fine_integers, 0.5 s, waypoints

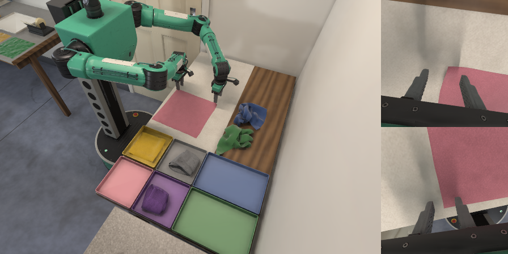R 397 181 39, 0 0 -100, -6 -100 0, 37. L 658 172 54, 0 0 -100, -6 -100 0, 56. Base. Camera 925 -778 1013, -26 56 -79, 90 43 0
39732,18051,3904,31354,-988,-34,3680,65822,17246,5431,31367,-953,28,5603,0,0,0

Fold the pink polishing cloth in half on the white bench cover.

39631,17893,3069,31350,-982,0,4080,65200,16763,4349,31376,-956,16,4103,-19,-4,2
